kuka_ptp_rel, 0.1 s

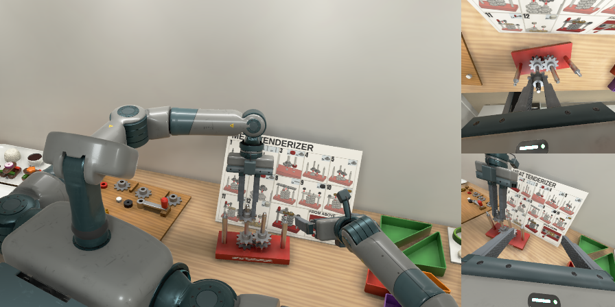R joints 97 77 -100 128 -111 31 -156, 608 -273 228, 65 53 -54, 63 -78 0, 128. L joints 92 9 -90 71 -69 92 -93, 608 -48 157, -31 -14 -94, 40 -92 0, 25. Torso joints 728. Base. Camera -460 -565 1169, 73 39 -57, 49 -87 2

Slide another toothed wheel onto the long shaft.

L: PTP_REL {A1 -0.50, A2 -0.06, A3 -0.19, A4 -0.18, A5 -0.39, A6 -0.35, A7 -0.26}
L: GRIP(0.0)
